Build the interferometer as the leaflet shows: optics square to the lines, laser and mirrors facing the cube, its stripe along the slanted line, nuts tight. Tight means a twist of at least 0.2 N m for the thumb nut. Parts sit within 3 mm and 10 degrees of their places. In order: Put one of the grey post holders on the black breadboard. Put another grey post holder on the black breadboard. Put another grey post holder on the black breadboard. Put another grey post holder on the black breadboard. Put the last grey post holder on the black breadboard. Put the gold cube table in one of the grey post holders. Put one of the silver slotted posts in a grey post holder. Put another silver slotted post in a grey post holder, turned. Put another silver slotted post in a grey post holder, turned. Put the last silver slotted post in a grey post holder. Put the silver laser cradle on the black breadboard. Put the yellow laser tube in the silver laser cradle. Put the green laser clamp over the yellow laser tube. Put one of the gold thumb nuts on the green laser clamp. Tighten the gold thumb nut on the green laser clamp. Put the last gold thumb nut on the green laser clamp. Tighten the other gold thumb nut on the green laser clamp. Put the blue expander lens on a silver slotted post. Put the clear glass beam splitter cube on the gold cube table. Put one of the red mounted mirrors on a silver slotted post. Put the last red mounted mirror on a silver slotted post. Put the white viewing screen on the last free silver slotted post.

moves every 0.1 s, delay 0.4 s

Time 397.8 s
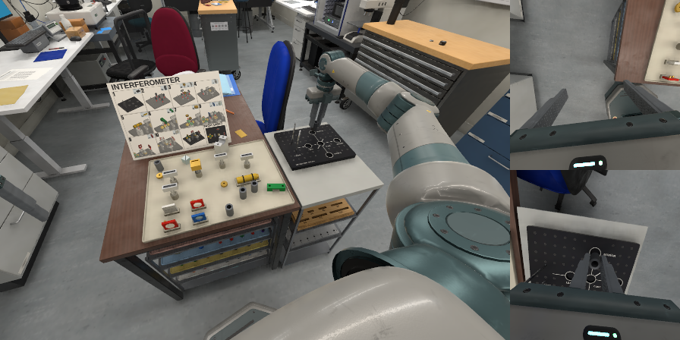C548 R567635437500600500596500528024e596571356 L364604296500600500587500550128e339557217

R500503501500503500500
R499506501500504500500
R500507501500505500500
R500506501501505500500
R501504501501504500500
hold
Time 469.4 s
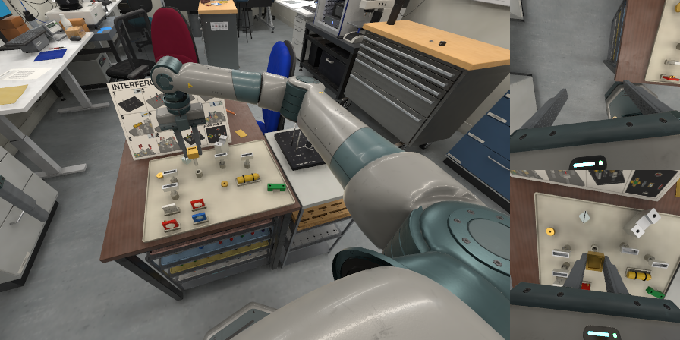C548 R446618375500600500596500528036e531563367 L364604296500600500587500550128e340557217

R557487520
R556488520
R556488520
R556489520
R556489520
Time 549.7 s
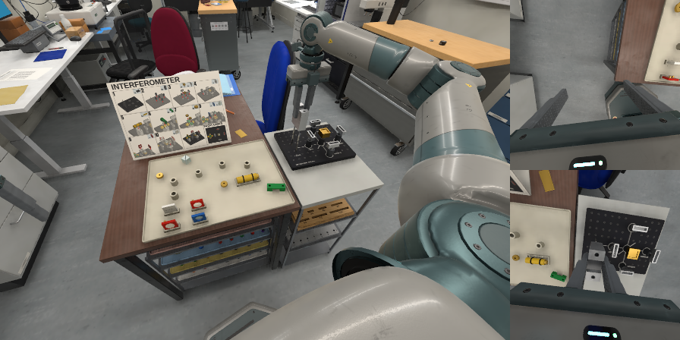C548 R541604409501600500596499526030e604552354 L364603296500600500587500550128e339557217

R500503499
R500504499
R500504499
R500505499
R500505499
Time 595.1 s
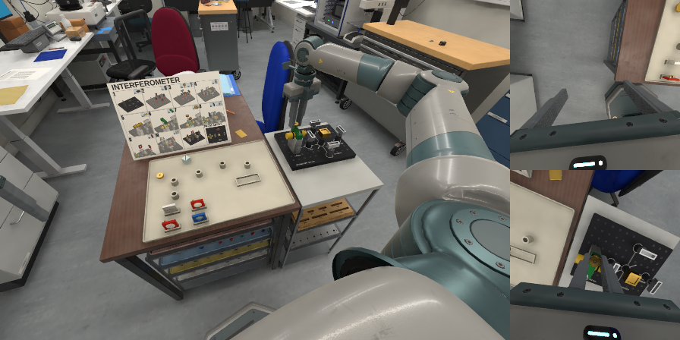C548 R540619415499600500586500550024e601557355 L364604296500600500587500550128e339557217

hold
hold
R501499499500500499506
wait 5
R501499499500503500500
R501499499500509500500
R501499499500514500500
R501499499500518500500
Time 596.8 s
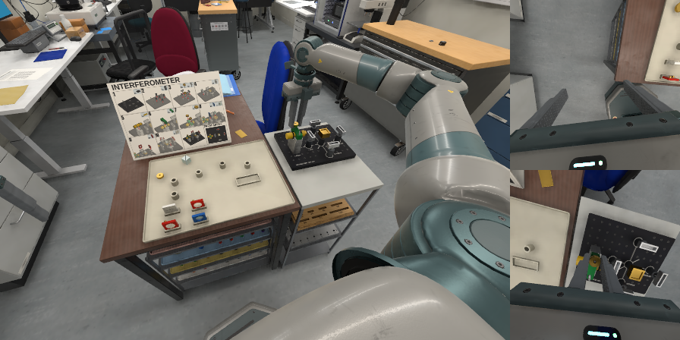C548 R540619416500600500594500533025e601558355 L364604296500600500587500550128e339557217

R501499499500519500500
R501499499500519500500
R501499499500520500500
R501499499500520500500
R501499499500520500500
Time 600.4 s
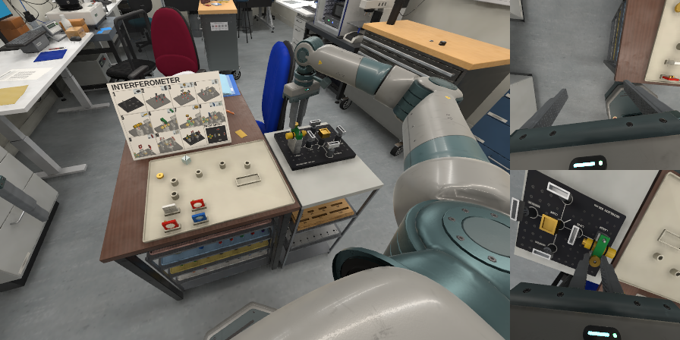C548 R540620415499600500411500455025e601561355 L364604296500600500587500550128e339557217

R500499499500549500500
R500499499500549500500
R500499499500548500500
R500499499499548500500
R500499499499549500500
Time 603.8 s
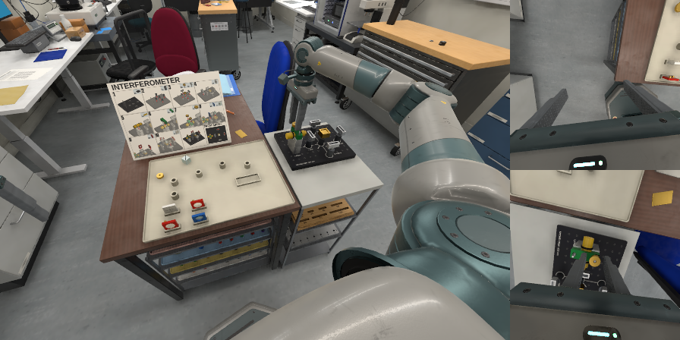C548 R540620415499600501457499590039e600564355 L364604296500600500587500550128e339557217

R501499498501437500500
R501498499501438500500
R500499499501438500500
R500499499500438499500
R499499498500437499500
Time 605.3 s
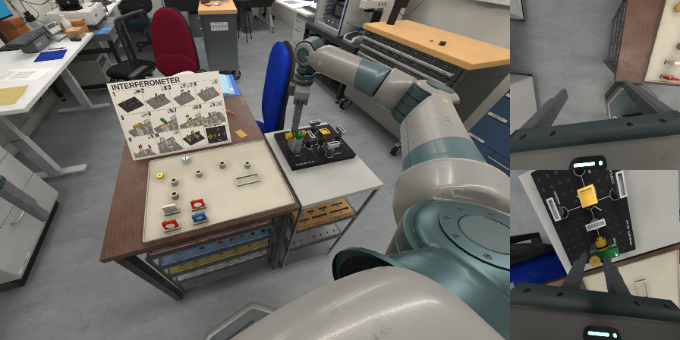C548 R540620416499600500482500402039e600563355 L364604296500600500587500550128e339557217

hold
R500499499500500500496
hold
R500499499501500500496
hold
R501498499500500500496
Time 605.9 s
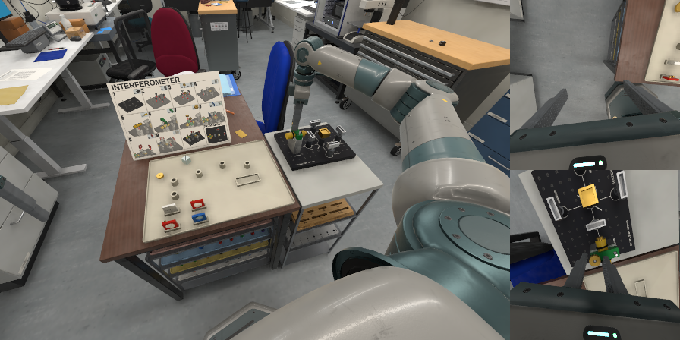C548 R540620416499600499483499401031e600563355 L364604296500600500587500550128e339557217

hold
R500498499500500500496
hold
hold
hold
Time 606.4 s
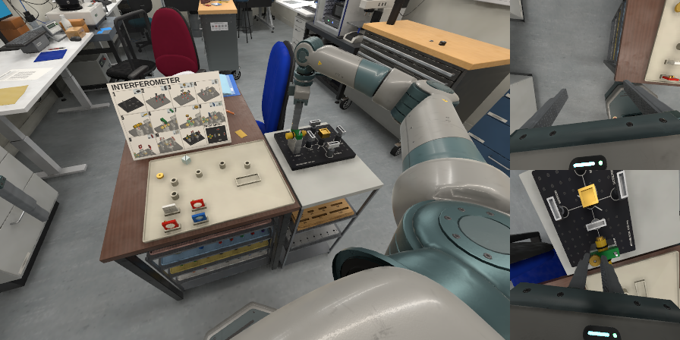C548 R540620416499600500483500401025e600563355 L364604296500600500587500550128e339557217

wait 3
R500498499500509500500
R500498499500525500500
R500499499500540500500
R500499499500547500500
R500499499500549500500
R500499499500550500500
R500499499500550500500
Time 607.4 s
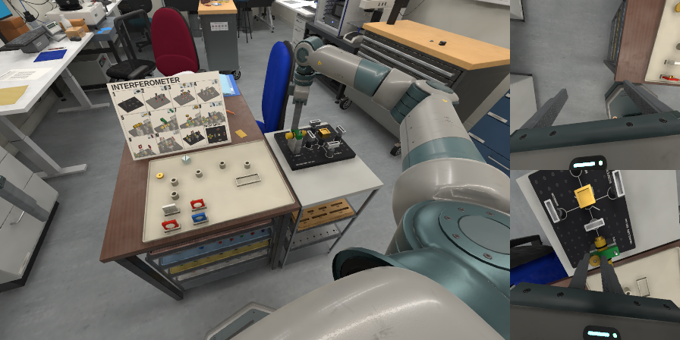C548 R540620416499600500473499404025e600563355 L364604296500600500587500550128e339557217

R500499499500550501500
R500499499500550501500
R500499499500550500500
R500498499500550500500
R500498499500550500500
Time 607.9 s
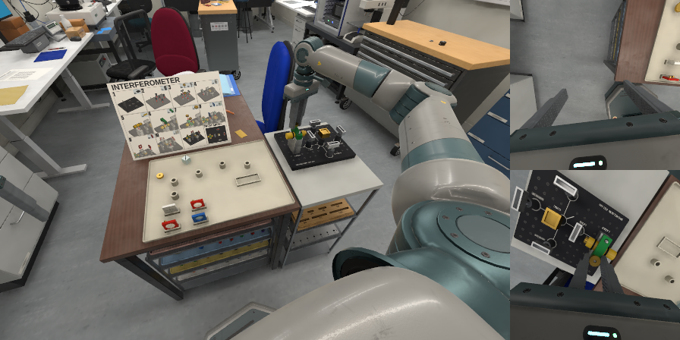C548 R540620416499600500412499452025e600564355 L364604296500600500587500550128e339557217

R500498499500550500500
R500498499500551500500
R500498499500551500500
R500498499500550500500
R500498499500550500500
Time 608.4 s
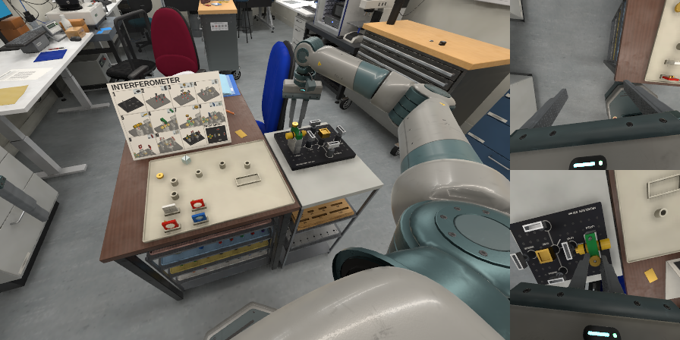C548 R540620416499600501401499517025e600565355 L364604296500600500587500550128e339557217

R500498499500550500500
R500498499500550501500
R500498499500550501500
R500498499500550501500
R500498499500541500500
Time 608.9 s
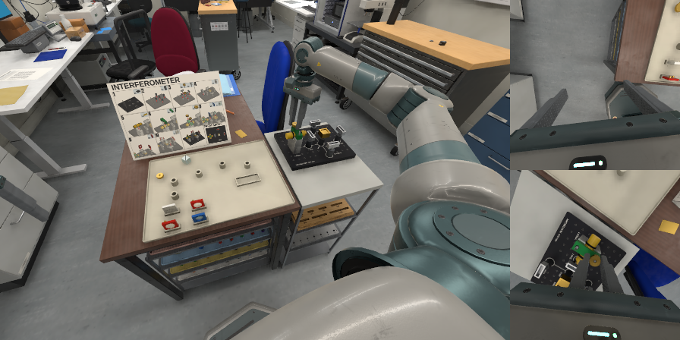C548 R540620415500600501440499580025e599566355 L364604296500600500587500550128e339557217

R500498499500525500500
R500498499500511500500
hold
hold
hold
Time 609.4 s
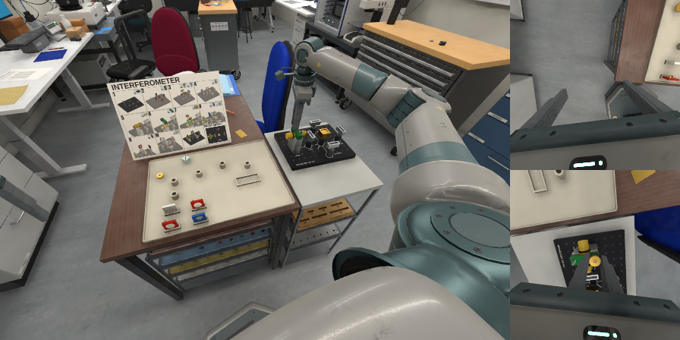C548 R540620415500600501508499600025e599568355 L364604296500600500587500550128e339557217

R500499499500500500514
hold
hold
hold
hold
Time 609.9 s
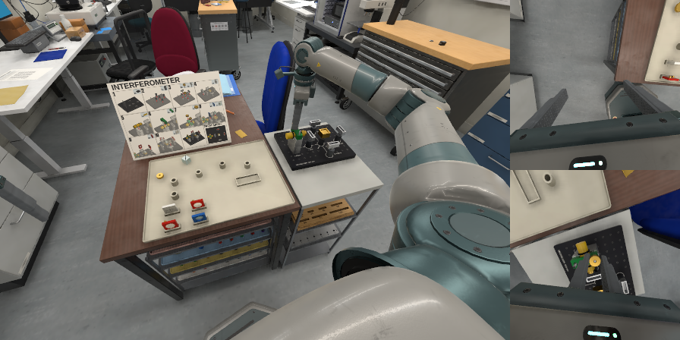C548 R540620415500600501517499598036e599568355 L364604296500600500587500550128e339557217

R500499499500489500500
R500499498500469500500
R500499499501451500500
R500498499501441500500
R501498499501438500500
R501498499500437500500
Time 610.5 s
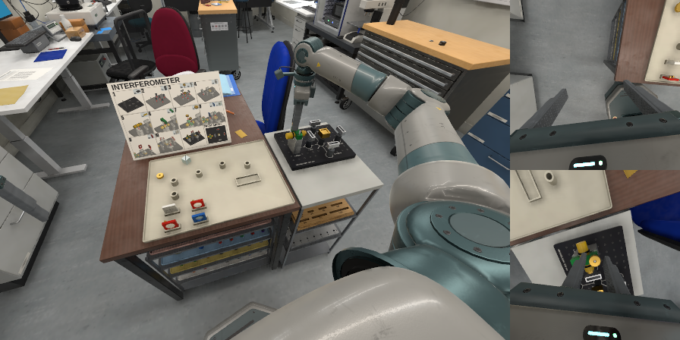C548 R540620415500600501511499599039e599568355 L364604296500600500587500550128e339557217

R501499499500437500500
R500499499501437500500
R499499499501437500500
R500499499501437500500
R500499499501438499500
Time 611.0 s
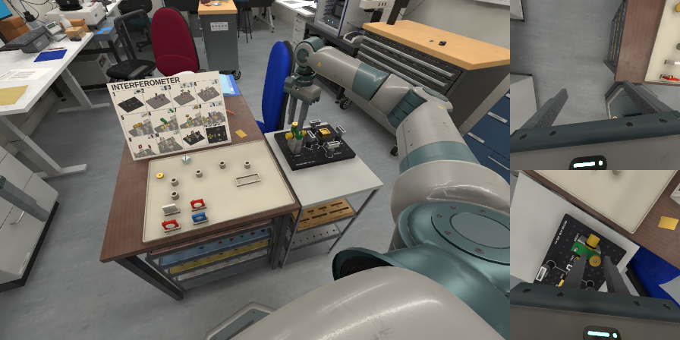C548 R540620415499600501431499572039e600567355 L364604296500600500587500550128e339557217

R500499499501438500500
R500498499500438500500
R501498499500437500500
R500499498500437500500
R500499498501437500500
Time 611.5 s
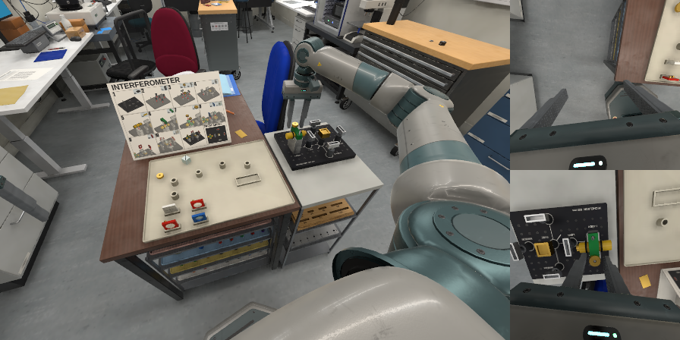C548 R540620416499600501401499487039e600566355 L364604296500600500587500550128e339557217

R500499499501438500500
R501498500501452500500
R500499500500472500500
R500499499
hold
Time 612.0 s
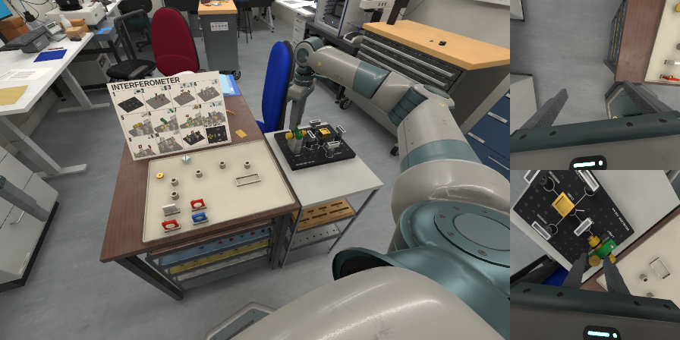C548 R540620415499600500451499413039e600566355 L364604296500600500587500550128e339557217

hold
R500499499500501500496
hold
R500499499500500500496
hold
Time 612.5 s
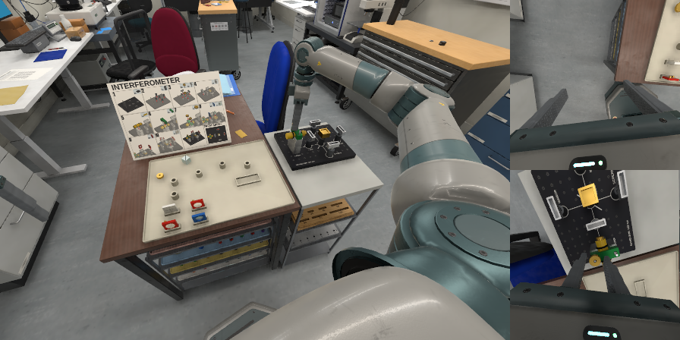C548 R540620416499600499483499401039e600565355 L364604296500600500587500550128e339557217

R500498499500500500496
hold
R500499499501500500496
hold
R501499499500500500496
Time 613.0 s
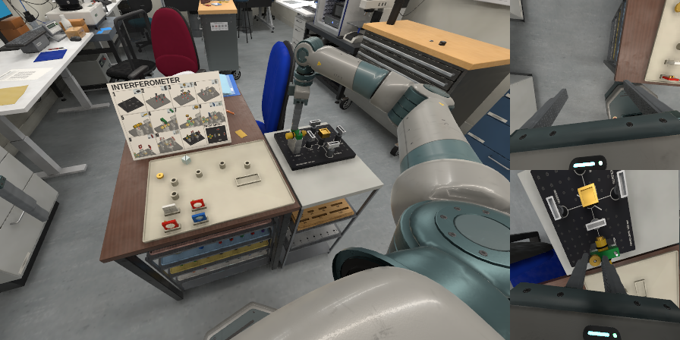C548 R540620416499600499483499401027e600565355 L364604296500600500587500550128e339557217

hold
hold
hold
hold
hold
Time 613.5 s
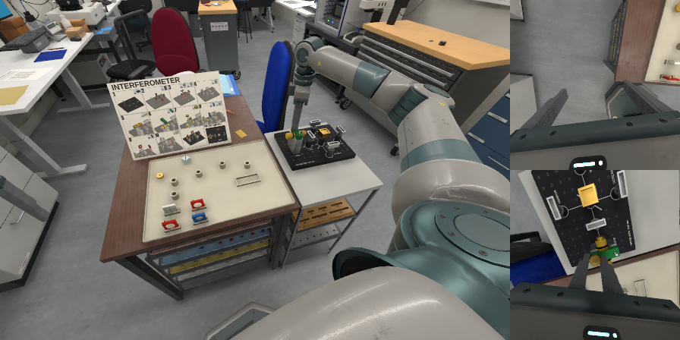C548 R540620416499600499483499401025e600565355 L364604296500600500587500550128e339557217

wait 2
R500499499500505500500
R500499499500520500500
R500499499500535500500
R501499499500546500500
R501499499500549500500
R500499499500550500500
R500499499500550500500
R500499499500550500500
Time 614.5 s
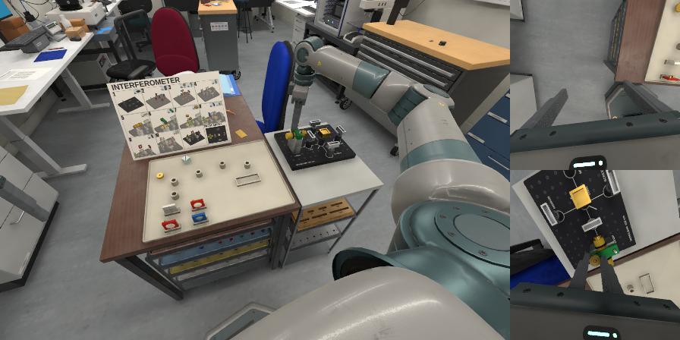C548 R540620416499600499464499407025e600565355 L364604296500600500587500550128e339557217

R500499499500550500500
R500499499500550500500
R500499499500550500500
R500499498500550500500
R500499498500550501500
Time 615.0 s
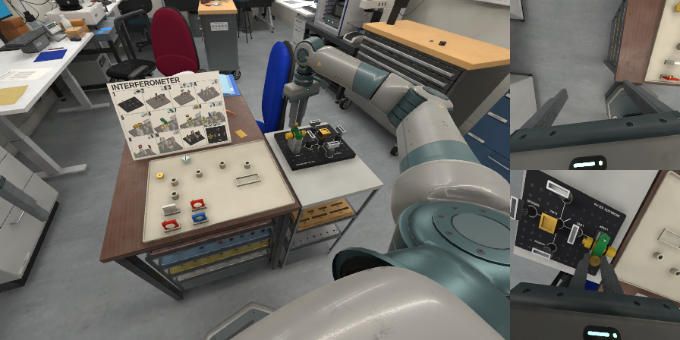C548 R540620416499600500411499455025e600567355 L364604296500600500587500550128e339557217

R500499498499550501500
R500499499499550501500
R500499499499550500500
R500499499500550500500
R500499499500550500500
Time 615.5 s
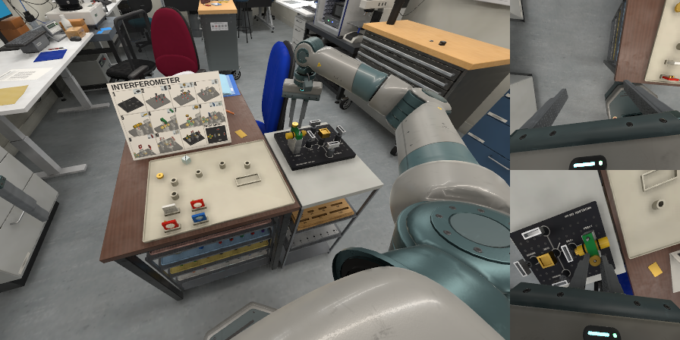C548 R540620416499600501404499528025e599568355 L364604296500600500587500550128e339557217

R500499499500550500500
R500499499500550500500
R500499499500550500500
R500499499500546500500
R500499499500531500500
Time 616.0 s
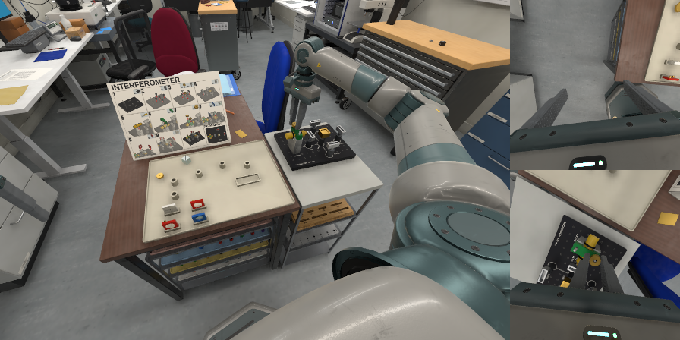C548 R540620415499600501448499586025e599569355 L364604296500600500587500550128e339557217

hold
hold
hold
hold
R500499499500500500515
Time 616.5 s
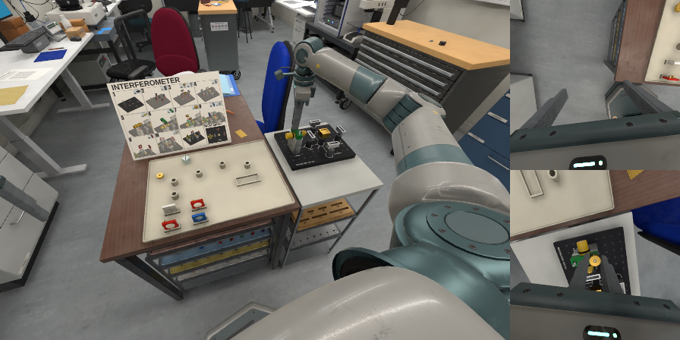C548 R540620415500600501514499599025e598571355 L364604296500600500587500550128e339557217

hold
hold
hold
hold
R500498499500494500500
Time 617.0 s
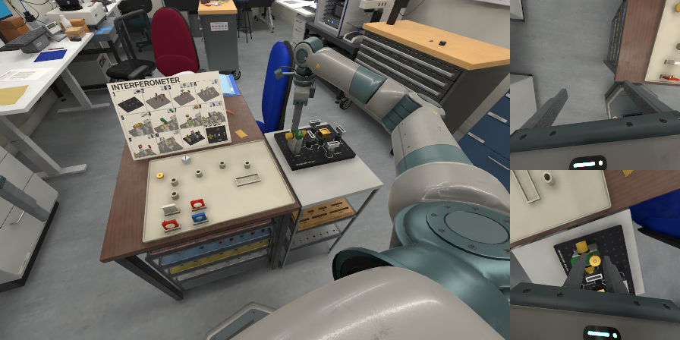C548 R540620415500600501517499598040e598571355 L364604296500600500587500550128e339557217

R500499499500475500500
R500499499500456500500
R501499499501443500500
R501498499501439500500
R500499499501437500500
R499499499500437500500
R499499499500437500500
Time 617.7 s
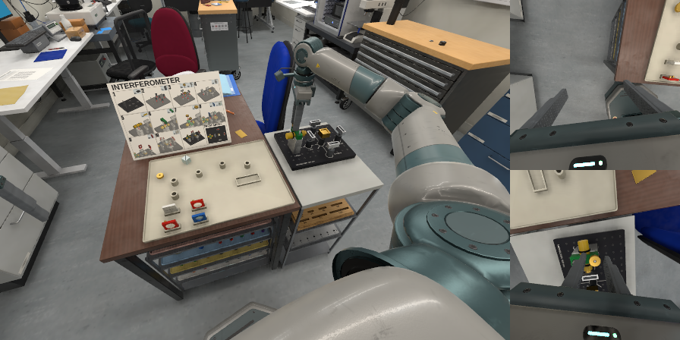C548 R540620415500600501494499600040e598570355 L364604296500600500587500550128e339557217

R500499499501437500500
R500499498501437500500
R500499498501437500500
R500498499500438500500
R500499499500438500500
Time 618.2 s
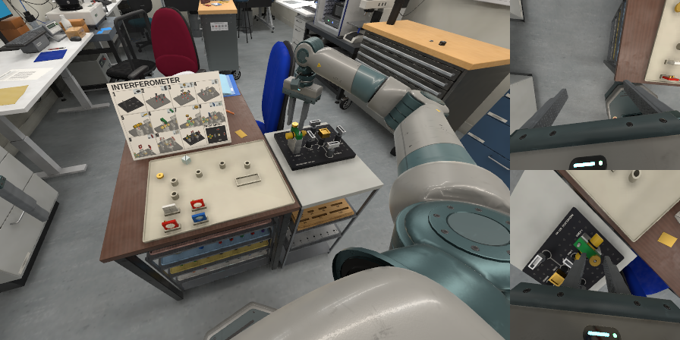C548 R540620416499600501417498555040e599569355 L364604296500600500587500550128e339557217

R500499499500438500500
R500499499501437500500
R500498499501437500500
R500498499501437500500
R500499499500447500500
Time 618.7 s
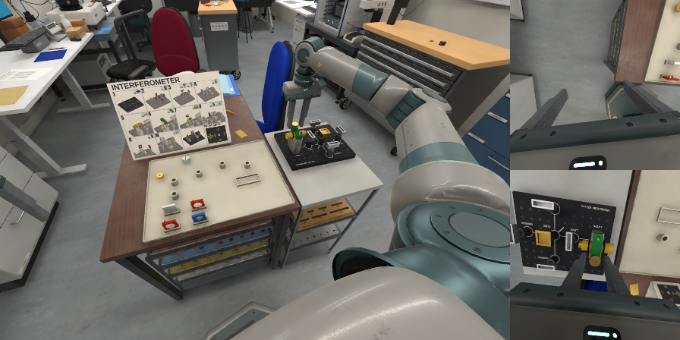C548 R540620416498600500410498457040e599568355 L364604296500600500587500550128e339557217

R500499499500466500500
hold
hold
hold
hold
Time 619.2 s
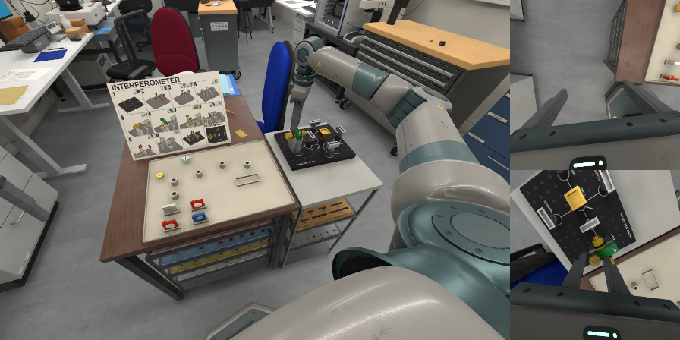C548 R540620416498600500470499405040e599567355 L364604296500600500587500550128e339557217

R501499498500500500496
hold
hold
R500499499500500500496
hold
R500499499500500500496
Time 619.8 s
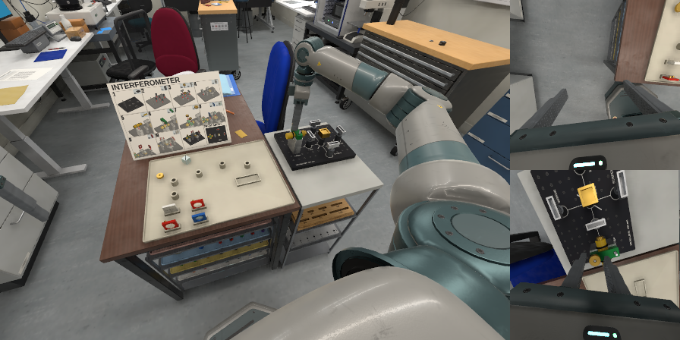C548 R540620416499600499483499401040e599567355 L364604296500600500587500550128e339557217

hold
R500499499500500500496
hold
R500499498500500500496
hold
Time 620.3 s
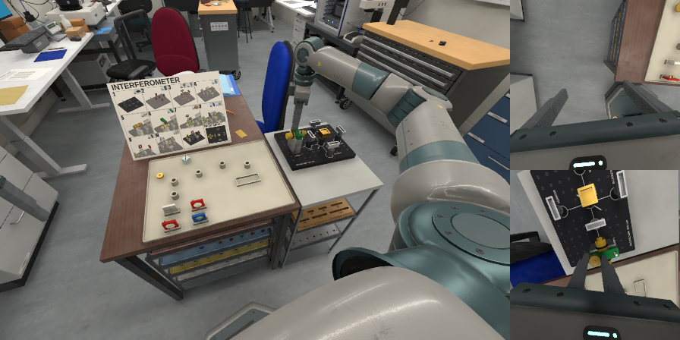C548 R540620415499600499483499401028e599567355 L364604296500600500587500550128e339557217

R500499499
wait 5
R500499499500508500500
R500499499500523500500
R500499499500537500500
R500499499500545500500
R500499499500548500500
R500499499500549500500
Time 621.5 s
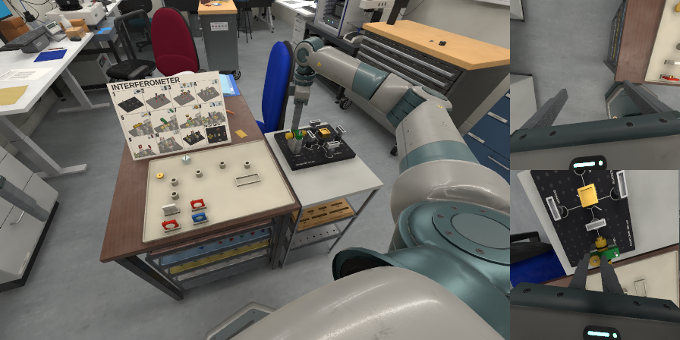C548 R540620416499600499481499402025e599567355 L364604296500600500587500550128e339557217

R500499499500542500500
R500499499500526500500
hold
R500498499500503500500
hold
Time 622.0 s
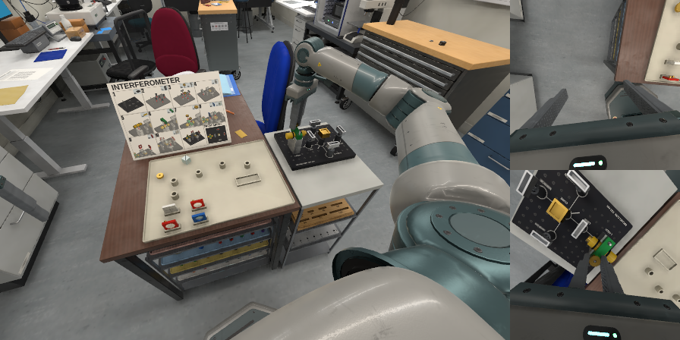C548 R540620416498600500422499437025e599568355 L364604296500600500587500550128e339557217

hold
R500498499500500500514
hold
hold
hold
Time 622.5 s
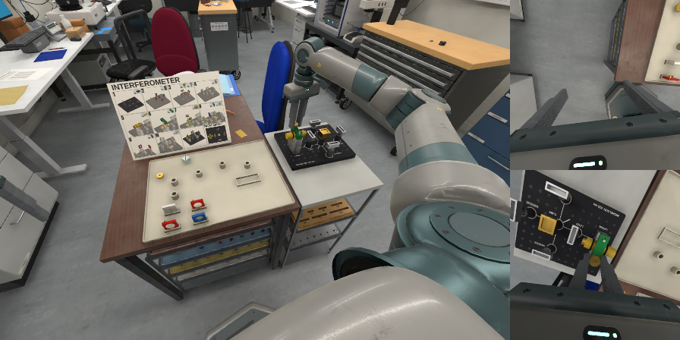C548 R540620416498600500413499450025e599568355 L364604296500600500587500550128e339557217

hold
R500499499500500500496
hold
R500499499500500500496
hold
R500499499500500500496
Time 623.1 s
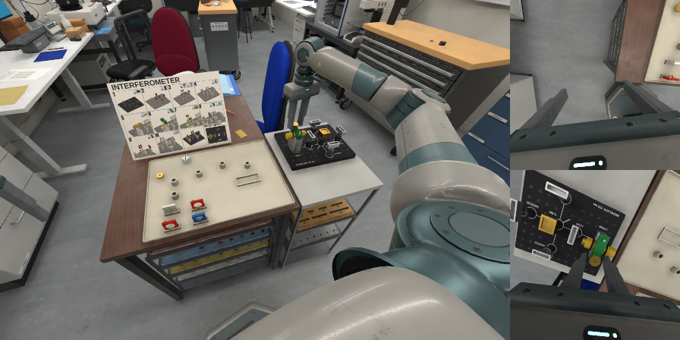C548 R540620416498600500413499450039e599568355 L364604296500600500587500550128e339557217

hold
R500499498500500500496
hold
R500499498500500500496
hold
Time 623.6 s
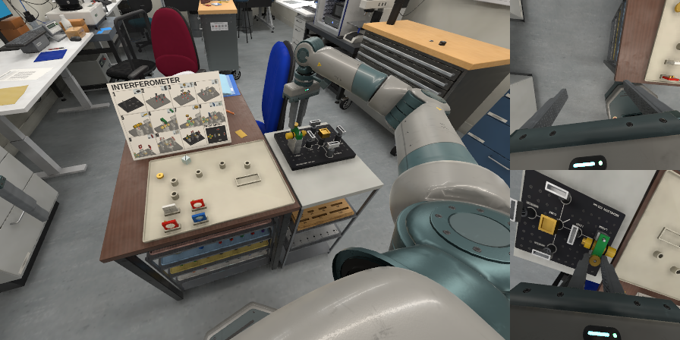C548 R540620416498600500413499450027e599568355 L364604296500600500587500550128e339557217

R500499499
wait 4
R500499499500503500500
R500499499500509500500
R500499499500515500500
R500499499500518500500
R500499499500519500500
R500499499500519500500
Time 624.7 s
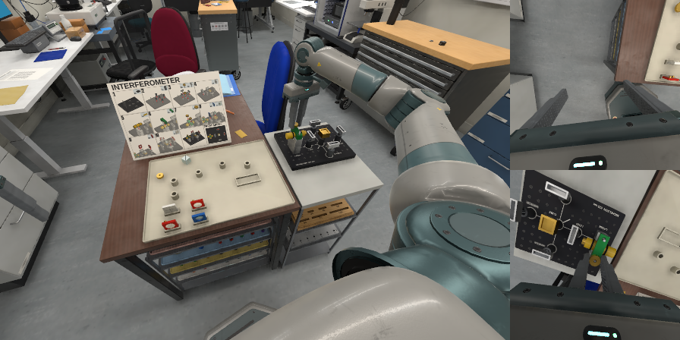C548 R540620416498600500412499452025e599568355 L364604296500600500587500550128e339557217

R500499499500519500500
R500499499500520500500
R500499499500520500500
R500499499500520500500
R500499499500519500500
